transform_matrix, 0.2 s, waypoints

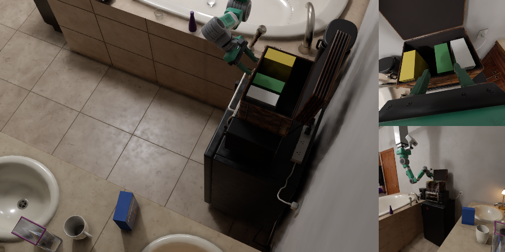R 419 227 454, -4 77 -64, 100 5 0, 59. Base. Camera 1366 501 1845, -38 -24 -89, -47 88 -3
matrix: -0.030 0.999 -0.038 0.419 0.640 0.048 0.767 0.227 0.768 -0.001 -0.641 0.454; gripper: 0.059
base: 0.000 0.000 0.000

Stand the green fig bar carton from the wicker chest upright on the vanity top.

matrix: -0.034 0.999 -0.032 0.419 0.642 0.046 0.765 0.258 0.766 0.005 -0.643 0.441
base: -0.001 0.000 0.001
